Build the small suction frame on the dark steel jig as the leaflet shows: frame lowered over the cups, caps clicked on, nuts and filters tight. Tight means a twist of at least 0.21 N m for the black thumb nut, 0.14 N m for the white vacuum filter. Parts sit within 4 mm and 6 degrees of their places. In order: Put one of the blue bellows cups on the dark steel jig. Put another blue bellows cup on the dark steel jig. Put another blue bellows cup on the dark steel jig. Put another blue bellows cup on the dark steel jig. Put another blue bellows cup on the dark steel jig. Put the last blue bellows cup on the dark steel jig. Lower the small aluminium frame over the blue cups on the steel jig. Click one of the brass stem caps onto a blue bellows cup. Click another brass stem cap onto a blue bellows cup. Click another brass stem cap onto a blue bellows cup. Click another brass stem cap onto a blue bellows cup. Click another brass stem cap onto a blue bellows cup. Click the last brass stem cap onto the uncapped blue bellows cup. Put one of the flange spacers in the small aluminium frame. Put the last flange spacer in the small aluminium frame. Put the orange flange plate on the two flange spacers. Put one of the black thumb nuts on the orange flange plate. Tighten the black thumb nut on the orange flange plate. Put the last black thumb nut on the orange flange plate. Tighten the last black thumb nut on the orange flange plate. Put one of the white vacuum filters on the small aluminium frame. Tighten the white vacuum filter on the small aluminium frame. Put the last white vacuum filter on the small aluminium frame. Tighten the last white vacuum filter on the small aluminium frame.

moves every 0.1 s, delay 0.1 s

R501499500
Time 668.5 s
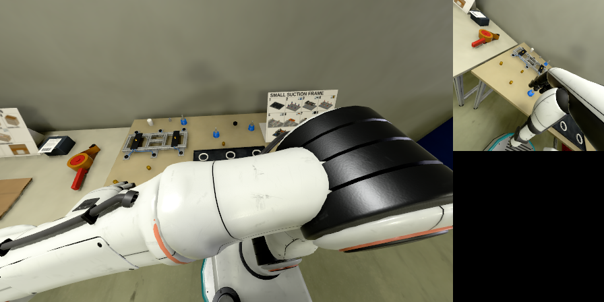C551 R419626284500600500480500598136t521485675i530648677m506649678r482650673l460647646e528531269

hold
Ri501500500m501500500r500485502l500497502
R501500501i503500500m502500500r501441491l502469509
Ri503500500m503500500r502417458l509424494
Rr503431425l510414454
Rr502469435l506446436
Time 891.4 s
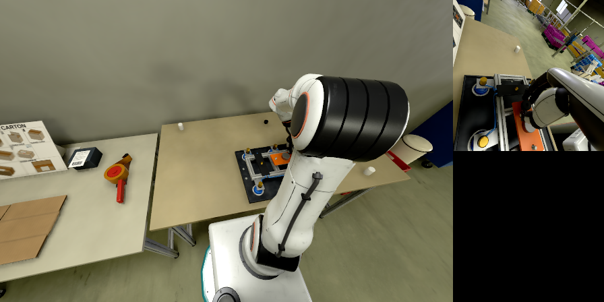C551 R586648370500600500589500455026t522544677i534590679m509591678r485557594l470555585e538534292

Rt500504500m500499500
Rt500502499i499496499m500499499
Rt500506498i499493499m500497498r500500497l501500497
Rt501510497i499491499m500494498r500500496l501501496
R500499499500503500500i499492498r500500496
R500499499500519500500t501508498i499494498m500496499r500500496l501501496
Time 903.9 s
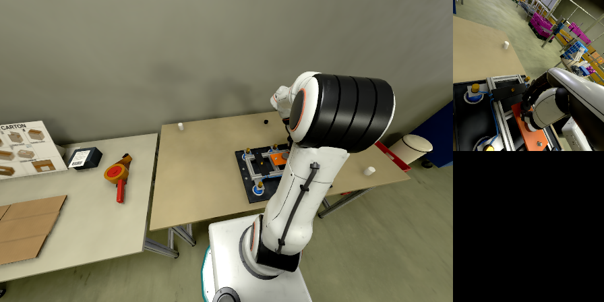C551 R587648370501600501573500432022t520544676i533588678m509587678r486557589l470557579e540536299

R501499500500545500500t503510498i499494499m500494498r500501496l500501497
R501499500500545501500r500501496l500501497
R501499500500545501500r500501496l500501497
R501499500500543501500t502508498i499496498m499495498
R501499500501528501500t500502499i500498499m500499499r500500501l500500501
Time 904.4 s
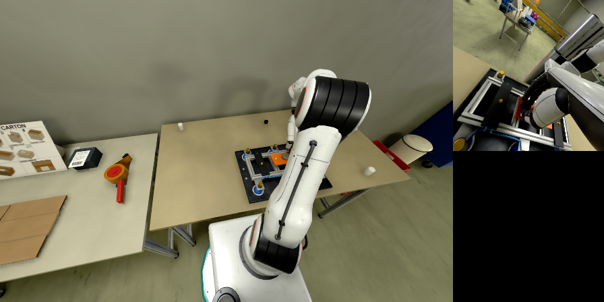C551 R587648370501600499487499401021t521545676i533588678m509587678r486558582l469559574e552546316

R501499500501509501500t500499500i500501500m500501500r500499503
R500499499501484501500t500498500m500501500
R499499499501463501500t500498500i500502500m500502500r500500501
R499500499500454500500t500497500i500502500m500502500
R500500499500453499500t500495500i500505500m500507500r500500501l501499502
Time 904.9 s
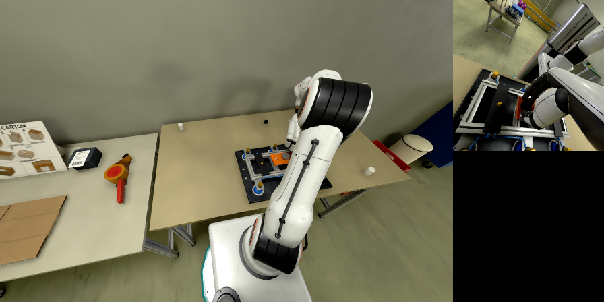C551 R587649371499600500506500400026t520542676i534590678m509590678r486557584l469558575e548543312

R500499499500454499500t501496500r500500504l501497504
R499498498500454499500m500504500r500500505l501498505
R499499498500453499500r500501505l500499506
R499499499501456499500t500500501r500501504
R499499499501473499500r500500503
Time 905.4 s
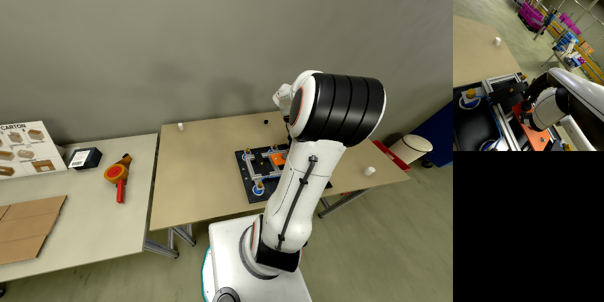C551 R587649370500600500581500441036t521538676i534595678m509596678r486558590l470556582e539534295

R499499499500491500500r500499502l501500502
R500499500500499500500r500499502
Rt500504500i500497500m500497500
Rt500506500i500495500m500495500
Rt500506500i500495500m500495500
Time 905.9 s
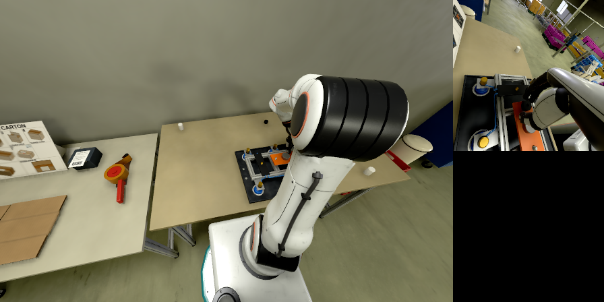C551 R587649370500600500589500454032t521540677i534593678m509594678r486557594l470556585e538534292

Rt500505500i500495500m500495500
Rt500505500i500495500m500495500
Rt500500499i500494500m500499500
Rt500504498i500498499m500498499
Rt501509497i499497498m500496498r499501497l500500497
Rt501513497i499496498m500495498r500500496l500500496
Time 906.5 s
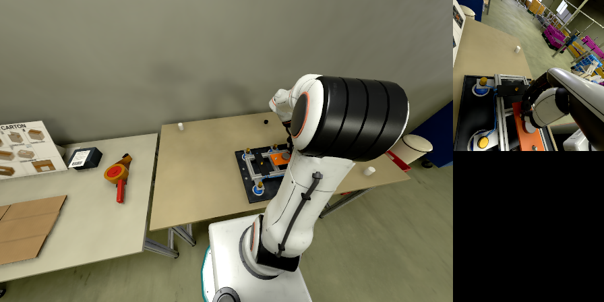C551 R587649370500600500589500454023t521544677i534587678m509589678r486557594l470556585e538534292

Rt501510498i499497499m500496498r500500496l501500496
R500499499500503500500r500500496l501501496
R500500499500519500500i499496499r500500496
R500500500500536500500t501510498r500501496l501501497
R501500500500544500500t501511497m500495498r500501496l500501497
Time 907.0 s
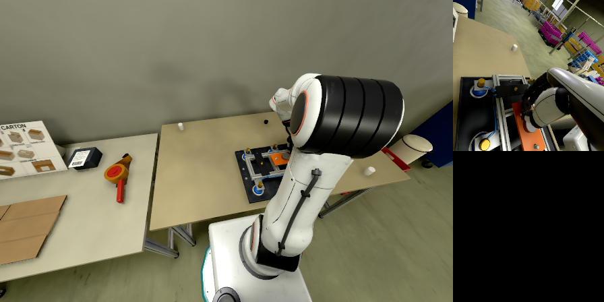C551 R587649370500600501583500444022t521545677i534588678m509589678r486557587l470557579e539535296

R501499499500546500500t501511497i499494498r500501496l500501497
R501499499500545501500t501512497m499494498r499501496l500501497
R501499499500545501500r499501497l500501497
R501499499500545501500r499501497
R501499499500542501500t501509498i499496499m500495499r500501499
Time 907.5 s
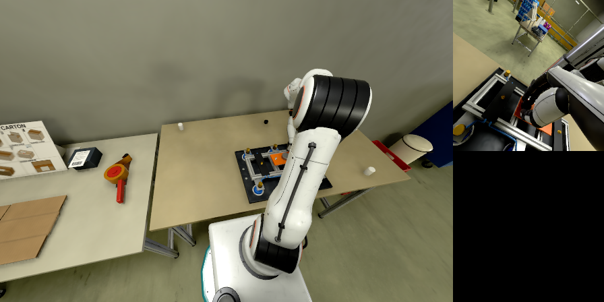C551 R587649371501600500503500400021t521546677i534588678m508589678r486559581l469559574e550544314

R500499499500528501500t500503499i500499499m500499499r500500501l500500501
R500498499500509501500t500499500i500501500m500501500
R499499499501484501500t500498500i500501500m500501500
R498499499501464501500t500498500i500502500m500502500
R498499499500455500500t500497500i500502500m500503500
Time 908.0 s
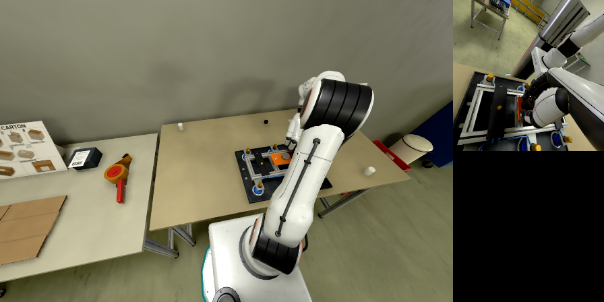C551 R587649371500600500488500401025t521544677i534590678m508590678r486559582l469559574e550544314

R499499498500454499500t500494500i500505500m500505500r500499502l501499501
R499499498500454499500m500503500r500497504l501497504
R499499499500454499500r500499508l500499503
R499499499500454499500r500500507l501497505
R499499498500458499500t500505500i499497500m501497500r500501508l501499507
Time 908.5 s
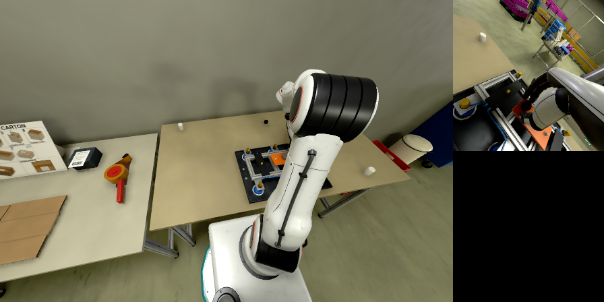C551 R587649370500600500568500427036t521538677i534595678m508595678r486556588l469557578e540536300

R499499498500472499500t500506500i499495500m501495500
R500499499501488500500m500495500
R500500500501497500500t500505500i500495500m500495500
R500499500t500504500i500495500m500495500
R500499500t501500500i500499500m500499500
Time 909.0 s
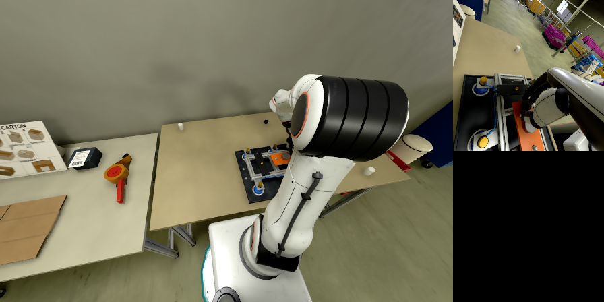C551 R586649370500600500589500454024t521544677i533589678m509589678r486557594l470556584e538534292

Rt501504498i500498499m500498498r500500499
Rt501509497i499496498m499496497r500500496l500501497
Rt501513496i499494498m499494497l501500496
Rt501512497r500500496l501501496
Rr500500496l501501496
Rr500500496
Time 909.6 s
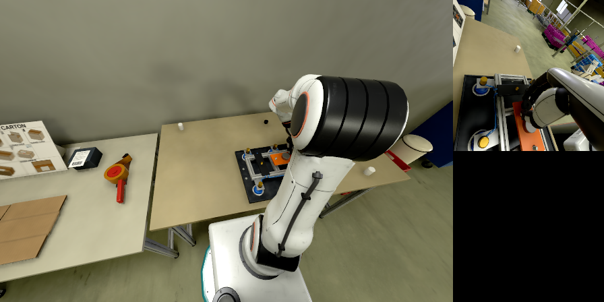C551 R586649370500600500589500454021t521546676i533589678m508588677r486557589l470557579e538534292

R501498500r500501496l500501497
Rr500501496l500501497
hold
Rr499501496l500501497
hold
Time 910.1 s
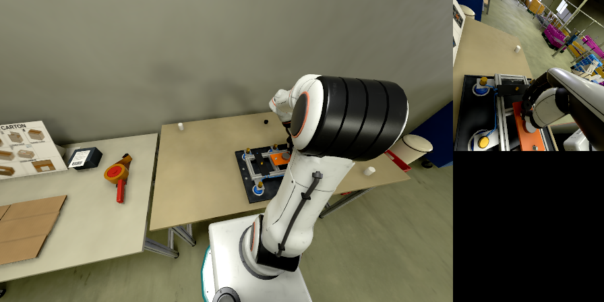C551 R587649370500600500589500454021t521546676i533588678m508588677r486558583l470558575e538534292

R500498500500510500500t502517495i499492497m500492497r499501497l500501498
R501498500500528500500t502518494r500502498
R501498500500541500500i499491497m500491497l500500499
R501498500500545500500t503518495i499492498r500502499
R501498499499546500500
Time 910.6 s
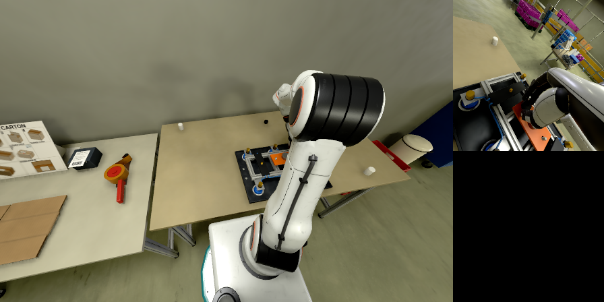C551 R587649370501600501553500415020t520546676i534588677m509588677r486560580l469559573e543539305

R501498499499545501500
R501498499500546501500
R501498499501546501500
R501498499501536501500t502509498i499496499m500496499
R501498499500520501500t500499500i500499500m500499500
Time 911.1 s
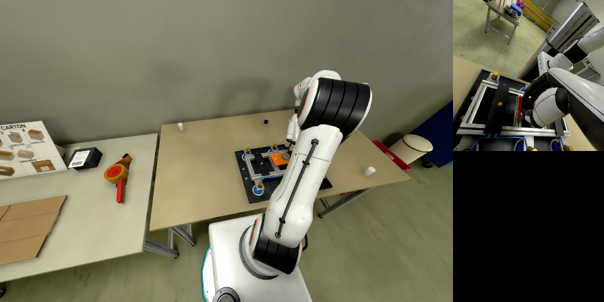C551 R587649371501600500475500403020t520546676i534588678m509588678r486561580l469559572e553546316

R500498498500497501500t500499500i500501500m500501500
R499498498501472500500t500498500i500502500m500501500
R498498499501457500500t500498500i500502500m500502500
R498498499500453500500t500498500i500503500m500503500
R499499499500454499500t501495500i500505500m500506499r500499502l501498503
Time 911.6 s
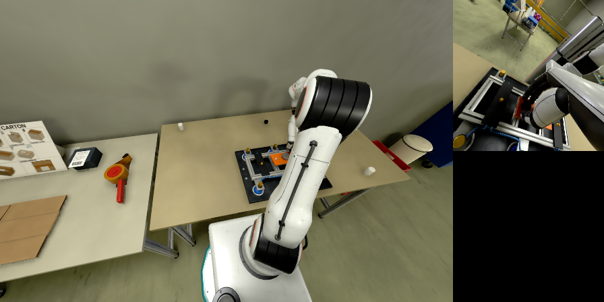C551 R587649371500600501524501403027t520543676i534591678m509591678r486561580l469559572e547542311

R499499498500454499500t501495500i500504500m500504500r500497509l501496505
R499498498500454499500r500499507l500499506
R499498498500454499500r500499504l500499504
R499499498500465499500r500500503l501500502
R499499498500483499500l501500502
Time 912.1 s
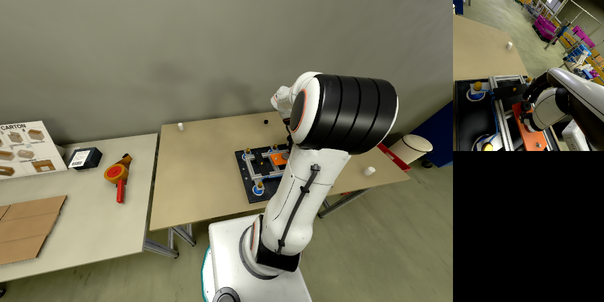C551 R587648370500600500585500447036t521538676i534595678m509595678r486558587l469556579e539535296

Rr500500503l501500502
R500500500t501500500r500500503l500500502
Rt501505500i499495500m500494500r500499504l501499504
hold
Ri500495500m500494500
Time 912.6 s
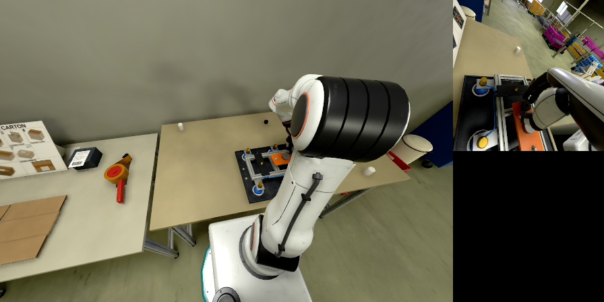C551 R587648370500600500589500455028t522542676i533591678m509591678r486557593l470555584e538533292

Rt500503500i500495500m500494500l500500501
Rt500503500i500495500m500494500
Rt500499500i500495500m500499499
R500500500500511500500t500506499i499497499m500496498r500500499l500500499
R500500500500529500500t501514496i499495498m500493496r500500496l501501496
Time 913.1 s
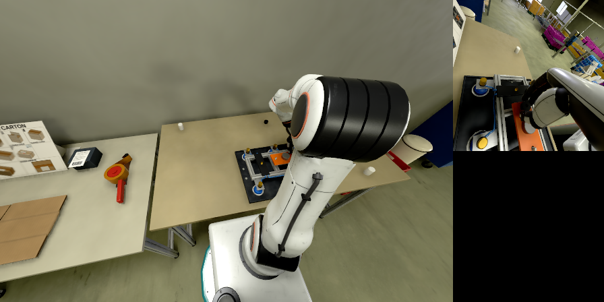C551 R587648370501600500588500453024t522542677i534587679m509587679r486557594l470555585e538533292

R500500501500541500500t502521494i498492497m500490496
R500500500500545501500r500500496l501501496
R501500500500545501500i498490497m500489496r500500496l501501496
R502500500500545501500r500500496
R501499500500546501500r500501496l500501497
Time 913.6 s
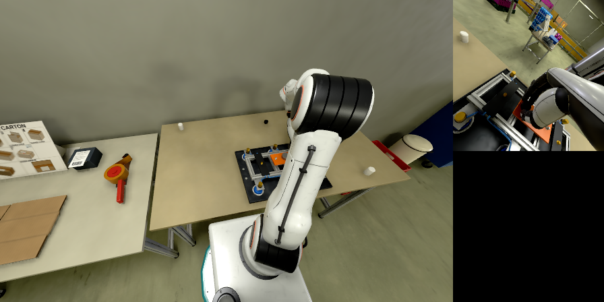C551 R587648370501600500521500402020t519545676i534586678m509587678r486557587l470557578e547542311

R501500500500546501500t505519494r500501496l500501497
R501500500500535501500
R500499500501517501500t507518495m499488495r499501496l500501497
hold
hold
